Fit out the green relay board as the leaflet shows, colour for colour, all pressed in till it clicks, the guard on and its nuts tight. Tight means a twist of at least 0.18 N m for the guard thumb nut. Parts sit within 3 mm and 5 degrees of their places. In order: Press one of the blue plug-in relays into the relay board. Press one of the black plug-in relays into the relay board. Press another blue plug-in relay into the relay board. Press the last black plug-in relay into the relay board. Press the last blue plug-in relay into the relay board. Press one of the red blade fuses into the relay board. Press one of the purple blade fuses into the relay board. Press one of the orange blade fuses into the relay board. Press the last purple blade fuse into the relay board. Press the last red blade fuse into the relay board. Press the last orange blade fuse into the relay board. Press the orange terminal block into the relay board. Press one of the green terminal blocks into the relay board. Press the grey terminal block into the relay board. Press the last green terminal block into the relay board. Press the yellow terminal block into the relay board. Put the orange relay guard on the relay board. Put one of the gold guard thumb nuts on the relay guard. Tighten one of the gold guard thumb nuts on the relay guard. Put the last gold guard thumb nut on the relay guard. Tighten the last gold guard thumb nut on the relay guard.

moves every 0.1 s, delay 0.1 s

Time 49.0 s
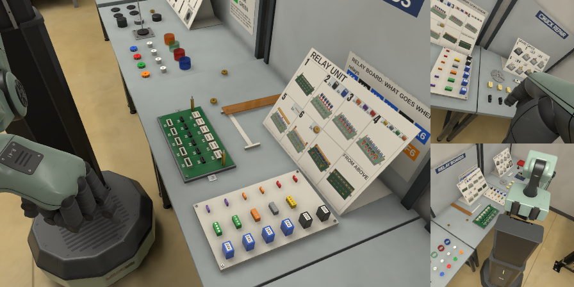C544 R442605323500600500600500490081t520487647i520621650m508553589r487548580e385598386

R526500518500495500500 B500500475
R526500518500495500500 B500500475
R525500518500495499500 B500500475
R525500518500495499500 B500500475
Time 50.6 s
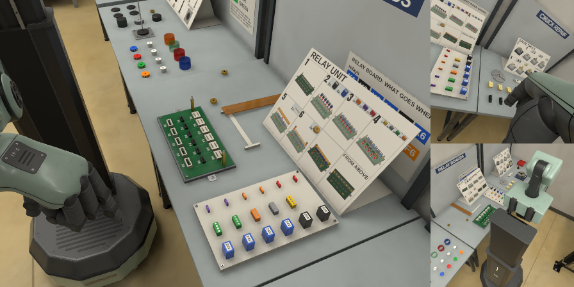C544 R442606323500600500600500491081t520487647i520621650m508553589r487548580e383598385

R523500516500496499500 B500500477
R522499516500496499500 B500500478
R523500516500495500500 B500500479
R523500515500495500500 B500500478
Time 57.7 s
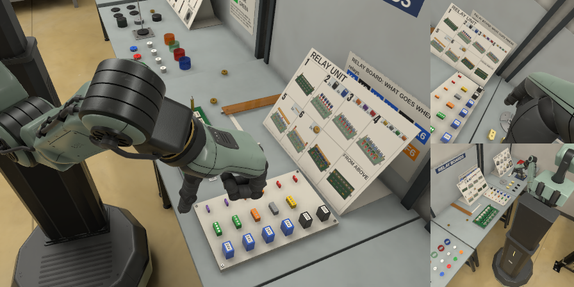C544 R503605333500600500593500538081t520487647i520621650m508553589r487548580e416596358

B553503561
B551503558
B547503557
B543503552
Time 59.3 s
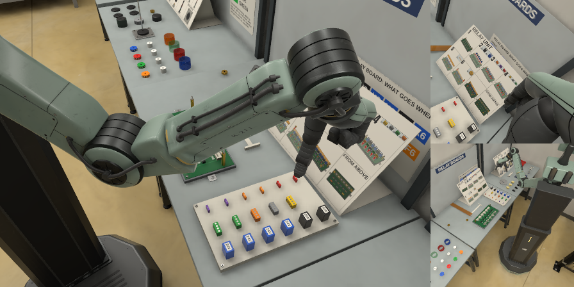C544 R545605356500600500572500570081t520487647i520621650m508553589r487548580e458596346

hold
hold
B500500500
R500504500e500504500
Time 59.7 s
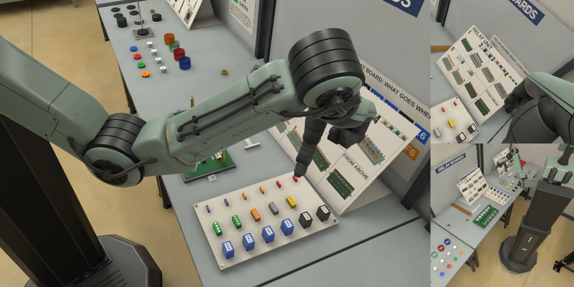C544 R545605356500600500571500570081t520487647i520621650m508553589r487548580e458596346

R500512500e500512500
R500519500e500519500
R500524500e499522500
R500525500e498522500
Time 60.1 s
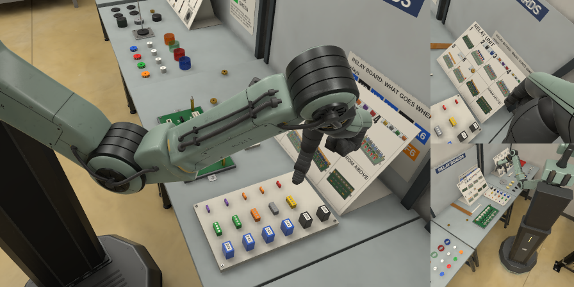C544 R545611356499600500571500570081t520487647i520621650m508553589r487548580e457600347

R500521500e499520500
R500519500e500520500
R500519500e500520500
R500519500e500520500
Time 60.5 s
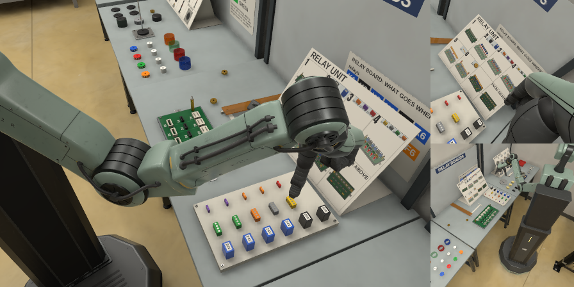C544 R545622356500600500571500570081t520487647i520621650m508553589r487548580e457610347

R500520500e500520500
R500518500e501519500
R499512500e502516499
hold
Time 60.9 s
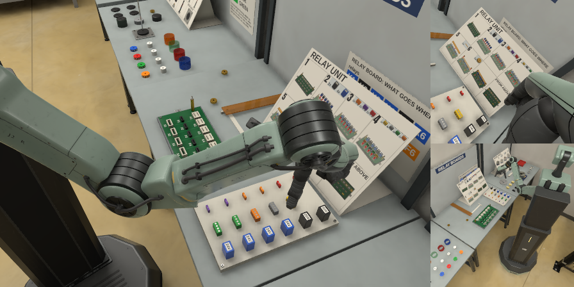C544 R545630356499600500571500570081t520487647i520621650m508553589r487548580e457619347

hold
hold
hold
hold
R493506498500502500500t500502501i500499500
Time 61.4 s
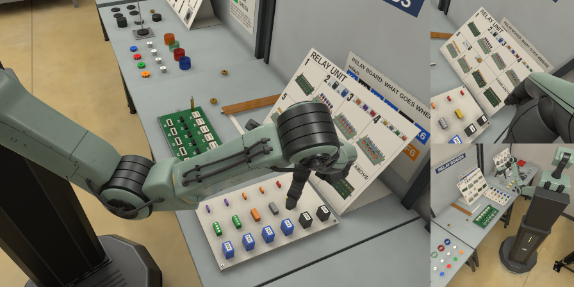C544 R545630356500600500571500570081t520487647i520621650m508553589r487548580e458621346

R485513496500504500500t500506501i500495500
R475520495500506500500t500509501i500493500
R469525494500508500500t500511501i500494499
R466529493500509500500t500509500
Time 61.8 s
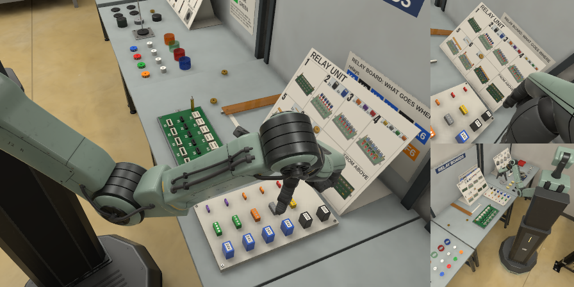C544 R539636355500600500575500566073t520491648i520613652m508553589r487548580e451628347

R465530492500510500500t500506499i500495499
R464531492500510501500t500505498i500493499
R464531492500510501500t500507500i500491500
R465532493500509501500t500509500i500490500
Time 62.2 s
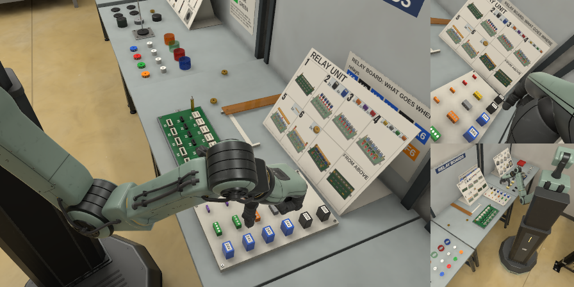C544 R523649352500600500585500553058t520502649i520606650m508553589r487548580e433642349

R466532493500509501500t500510500i500489500
R469531494500508500500t500511500i500489500
R474529495500507500500t500511500i500489500
R484524496t500511500i500489500
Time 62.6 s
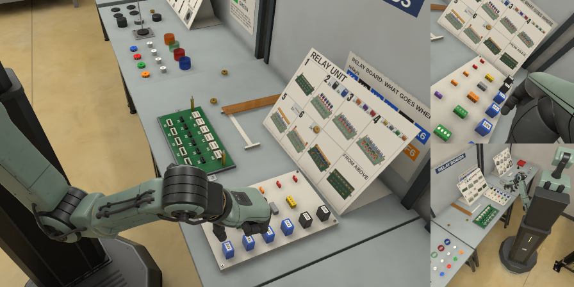C544 R508663349500600501591499541040t520514649i520593650m508553589r487548580e413652353

R493517498499502501500t500510500i500495500
R497510500t500510500i500495500
Rt500503499i500494499r500500499
Rt501518496i503477494m500500498r500500497
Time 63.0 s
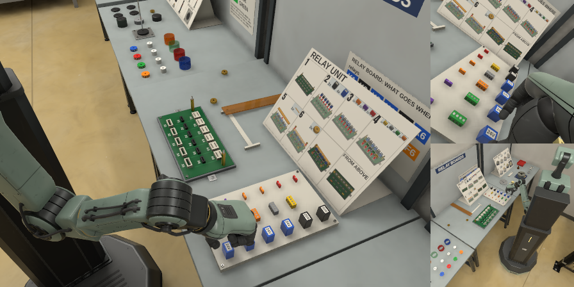C544 R503671348500600500593500537024t520525649i520584650m508553589r487548580e406655355

Rt499500500i500499500m500500501r500500499
R500501499t500500501i500502501m500500501
R501506499i498512503
R501513499t500499501r500500501
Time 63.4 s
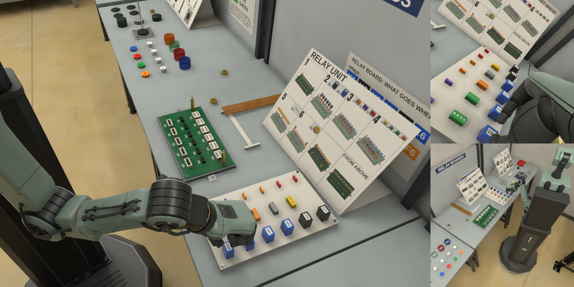C544 R503671348500600500593501537013t519532648i521576649m508553589r487548579e406655355

R500516499
R500517499
R500516500
R500513500
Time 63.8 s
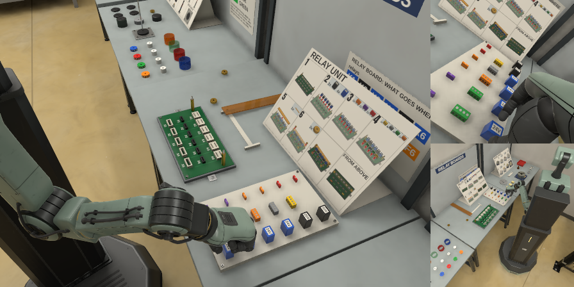C544 R504676347499600500593501537017t519531649i520581650m508553590r487548580e403655356

R500506500500500499500
R499502500
hold
hold
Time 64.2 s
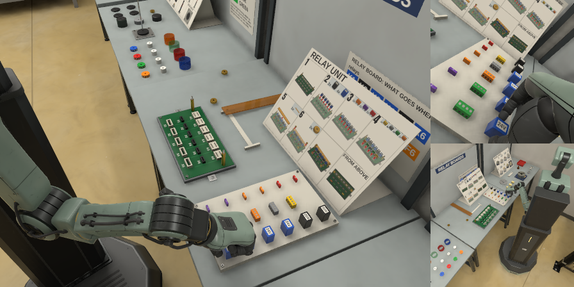C544 R504681347500600500593500537016t519531649i520581650m508553590r487548580e402656356

Rt500504500i500499500
Rt500507500i500495500
R500500501
Rt500506500i500495500
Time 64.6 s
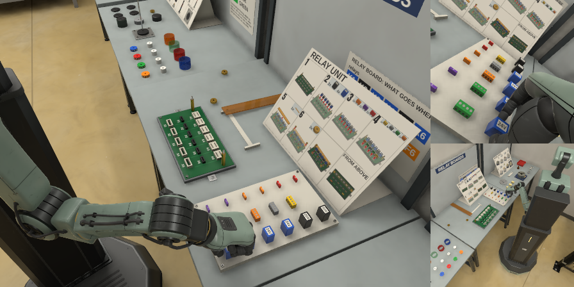C544 R504681348500600500593500537011t519536649i520578650m508553590r487548580e401656356

Rt500505500i501495500
Rt500500499i501495500
Rt501512496i502488496m500500498r500500499
Rt503526491i504477491m500499496r500500497
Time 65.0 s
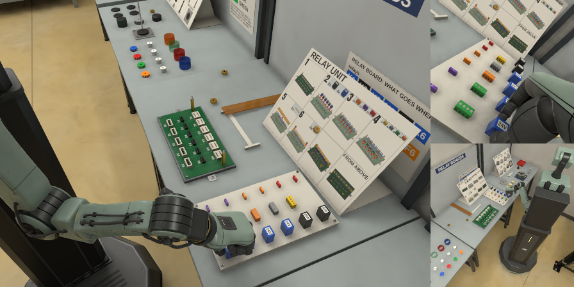C544 R503681348500600500593500537007t519538649i521575651m508553590r487548580e401656356

R500499500t505536485i506468485r500500496
R500490500m500500496
R499481501t505535485m500500496r500500496
R498477510m500500496
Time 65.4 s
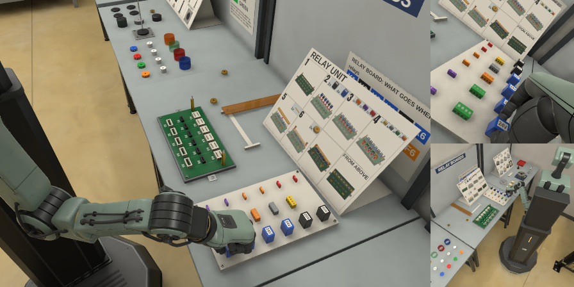C544 R504678348500600500593500537004t519540648i521573650m508552585r487548576e402655356

R496478521m500500496r500500497
R494481534m500500496r500501497
R492485545
R490489549m500500497r500501497
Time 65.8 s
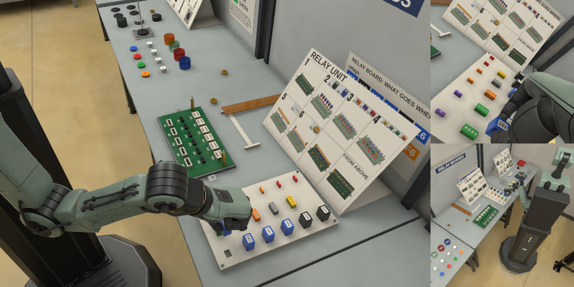C544 R502669359500600500593500537003t519540648i521573650m508552580r487549572e403655358

R490492550
R490494551501501500500m500501497r500501498
R490495551
R490496551m500501498r499501498
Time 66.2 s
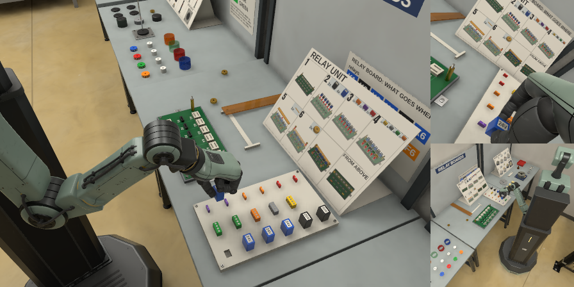C544 R497666382500600499593500536004t519540648i521573650m508553577r487550569e400656363

R490497551
R490498551
R490498551
R490498551501500500500
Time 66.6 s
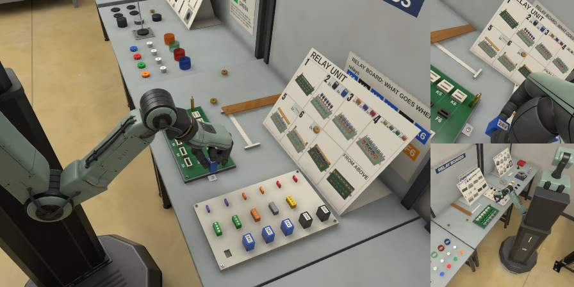C544 R493664405500600499593500536004t519540648i521573650m508554575r486551567e399656368

R491499551
R491500551
R490500551501500500500
R490501551
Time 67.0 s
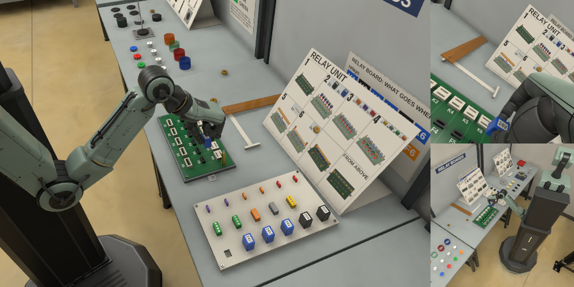C544 R490664425500600499594500535004t519540648i521573650m508554575r486551567e401655375

R490502551
R490502551501500500500
R490503550
R490505550
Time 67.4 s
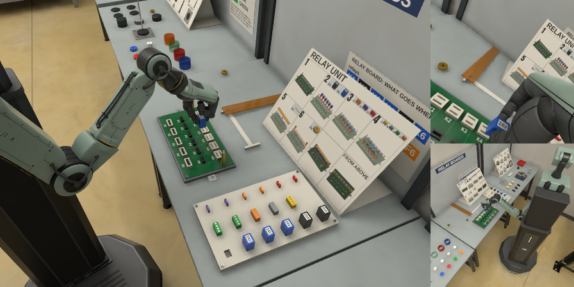C544 R485665451500600500594500535004t519540648i521573650m508554575r486551567e404653385

R490507550
R491510547501501499500
R492513542
R494516528
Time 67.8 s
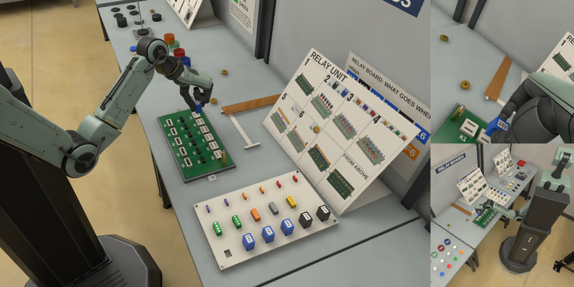C544 R481669473500600500594500534004t519540648i521573650m508554575r486551567e406649396

R497516514
R499510504
hold
hold
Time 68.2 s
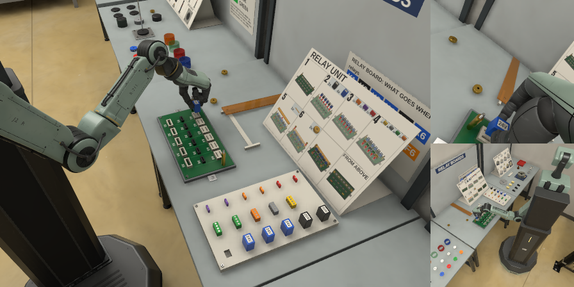C544 R480675479501600500594499534004t519540648i521573650m508554575r486551567e406648399

Rt506534486r500501500
R500501500
R499502499
R498504499500501499500
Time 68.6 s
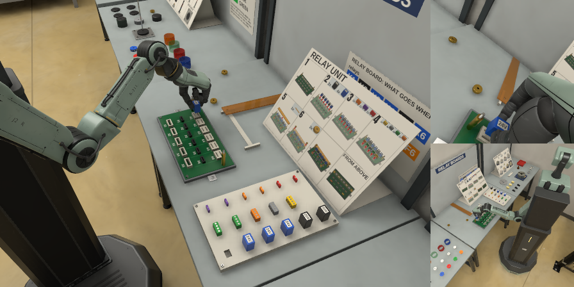C544 R480675479501600501594499534004t519540648i521573650m508554575r486551567e406648399

R499506500
R500508500
R500508500
R500508500
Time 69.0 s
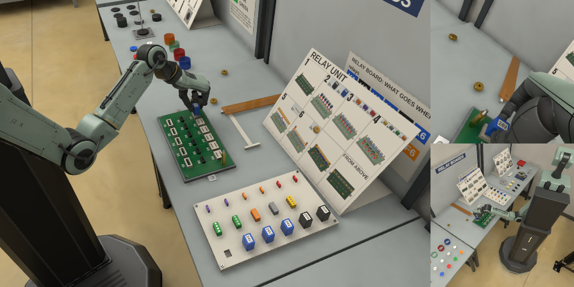C544 R480678479502600501594498533004t519540648i521573650m508554575r486551567e405649398

R500510500
R500513500
R500516499
R500517499t504534486
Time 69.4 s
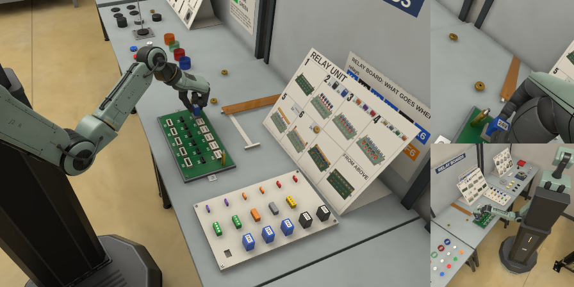C544 R479679479502600501594498533004t519540648i521573650m508554575r486551567e404649397

R500509499
R500503499
R501500500
R500498500
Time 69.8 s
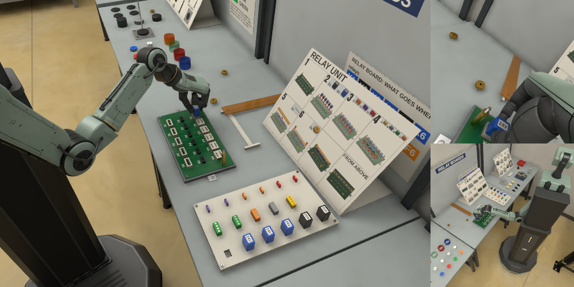C544 R479679479502600501594498533004t519540648i521573650m508554575r486551567e404649397

R500498499
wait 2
Rt502518494i503483494
Rt500501500i500499500
Rt500499500i500501500
R500498500
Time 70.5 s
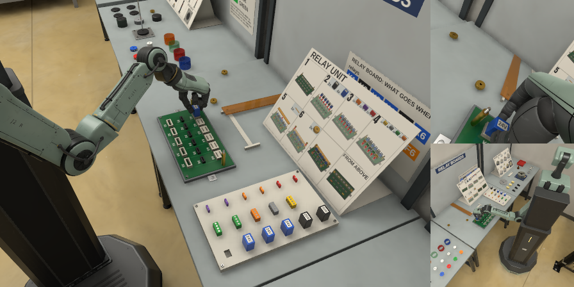C544 R479679479502600501594498533005t519539649i521574650m508554575r486551567e404649397

Rt500500499i500500499
Rt500500499i500500499
Rt500496500i499504500m500500501r500500501
Rt501492500i499508500m500500502r500498506
Rm500499509r501497508
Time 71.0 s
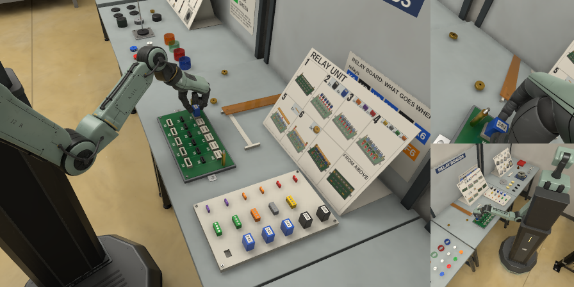C544 R480679479502600501594498533009t519537648i521576649m508554575r486551567e404649397

Rt501497500i500503500m500499506r501497508
R500496500i500499500m500500507r500499506
R500487500t500501500m500500503r500500504
R503481495r500500503
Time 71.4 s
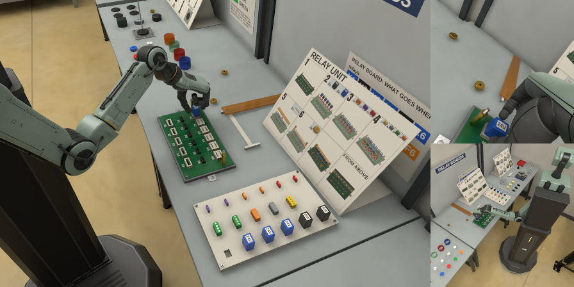C544 R479678479502600501594498533018t520530648i520583650m508553583r487548577e404649398

R508480488m500500503
R515482478r500500501
R523486467m500500503
R527490460m500500503
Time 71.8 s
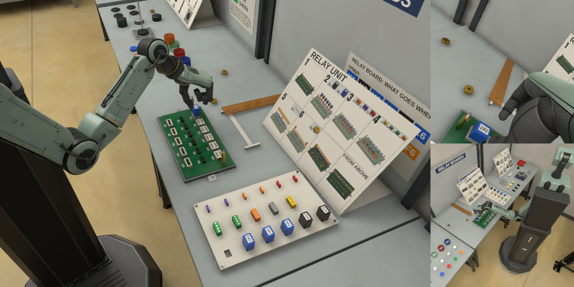C544 R483669473502600501594498533017t520531648i520582650m508552587r487548580e407649397

R529492459
R529494459
R529496459499499500500
R529497458
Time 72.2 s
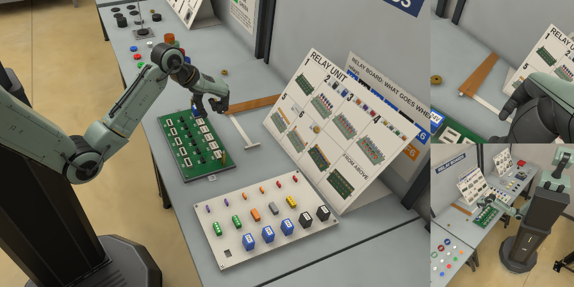C544 R495666455501600501594498533017t520531648i520582650m508552589r487548580e411650390

R529498458
R529499458500500500500
R529499458
R529499458
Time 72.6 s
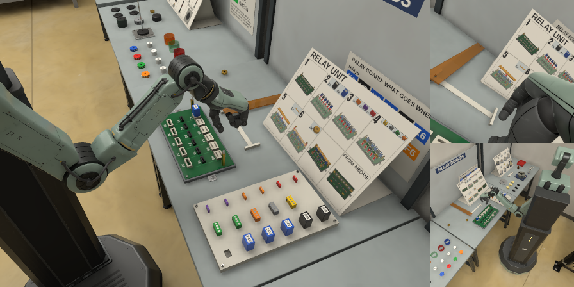C544 R508665436501600501594499535017t520531648i520582650m508552589r487548580e416650384

R529500459499500500500
R529500459
R529501458500499500500
R529502458
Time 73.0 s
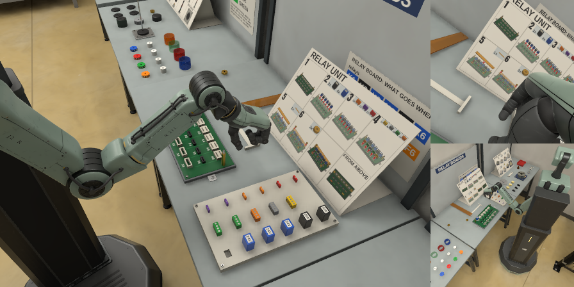C544 R520665420501600500594499535017t520531648i520582650m508552589r487548580e422648378

R529502458
R528503458499500500500
R528503459
R529504459
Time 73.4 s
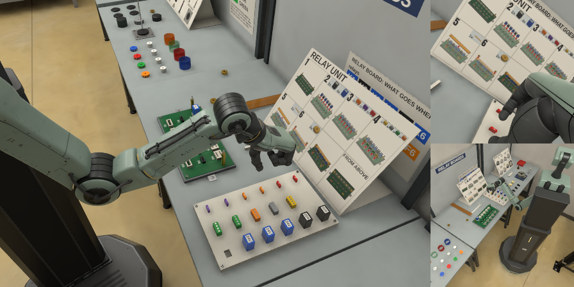C544 R534666399500600500593500536017t520531648i520582650m508552589r487548580e430645371

R529505458
R528508458
R527510460500499500500
R524513466
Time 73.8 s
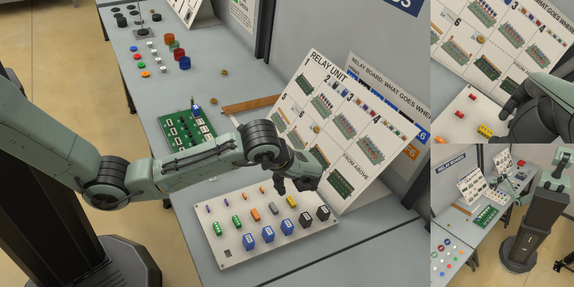C544 R546669380500600500593500536017t520531648i520582650m508552589r487548580e439639364

R518517474
R510521485
R504523495
R500518501
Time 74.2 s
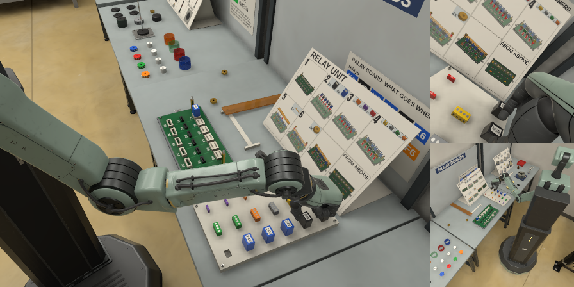C544 R555676368499600500593501537017t520531648i520582650m508552589r487548580e445635358

R499509501
hold
hold
hold
